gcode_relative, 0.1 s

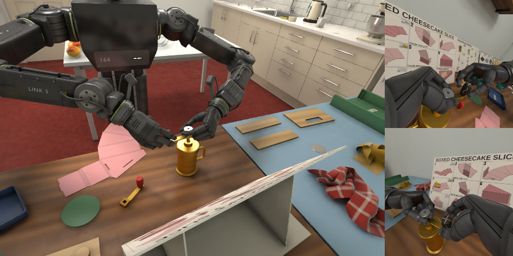R 523 71 958, -23 67 -71, 94 33 0, 23, tips 12 21 105, 20 57 106, 5 57 105, -8 34 56, -18 33 51. L 514 119 951, -9 -90 -42, -100 10 0, 2, tips 13 -26 103, 15 -41 103, 5 -40 55, -8 -34 51, -17 -33 46. Base. Camera 957 -38 1316, -74 30 -59, 33 94 7

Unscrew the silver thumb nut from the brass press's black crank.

T2 G91 G1 X0.0 Y0.0 Z0.0 A0.0 B0.0 C0.0 S0.0
T2 M100 (index) 0.0 1.2 -0.9
T2 M100 (ring) 0.1 0.1 -0.9
